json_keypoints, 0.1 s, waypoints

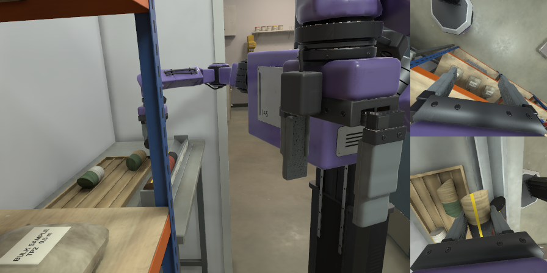R 378 -401 117, 2 0 -100, -91 40 -2, 51. L 329 400 270, 0 0 -100, 0 100 0, 94. Base. Camera 527 618 403, -30 -91 -27, -94 33 -5
{"right": {"points": [375.1, -401.0, 237.3, 410.2, -415.6, 118.1, 345.6, -387.1, 116.5]}, "left": {"points": [329.5, 400.1, 390.2, 329.4, 457.1, 270.1, 329.4, 343.1, 270.2]}, "base": [0.0, 0.0, 0.000]}

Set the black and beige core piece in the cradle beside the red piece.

{"right": {"points": [328.9, -423.8, 224.7, 362.3, -437.5, 106.3, 306.8, -413.1, 103.4]}, "left": {"points": [329.1, 400.5, 390.1, 329.2, 457.6, 270.1, 329.2, 343.6, 270.1]}, "base": [-0.1, 0.0, 0.000]}
